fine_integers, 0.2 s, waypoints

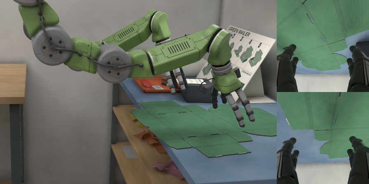R 705 -139 98, 39 16 -91, -20 98 8, 126, tips 18 -74 147, 18 74 147, -18 74 147, -18 -74 147. L 623 153 100, 36 -22 -91, 36 93 -8, 126, tips 18 74 147, 18 -74 147, -18 -74 147, -18 74 147. Base. Camera 94 -1412 531, 22 94 -27, 97 -22 5
70538,-13889,9821,-2458,27151,1708,12610,1842,-7385,14667,1842,7367,14673,-1842,7366,14673,-1842,-7367,14673,62268,15287,9996,4761,26909,-2176,12610,1843,7400,14658,1842,-7407,14654,-1842,-7405,14655,-1842,7404,14656,0,0,0

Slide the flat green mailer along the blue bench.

70471,-13852,9909,-2442,27116,1689,12610,1842,-7381,14669,1842,7362,14674,-1842,7362,14674,-1842,-7362,14675,62137,15348,10045,4774,26932,-2078,12610,1843,7400,14657,1842,-7407,14654,-1842,-7406,14654,-1842,7407,14654,6,16,1
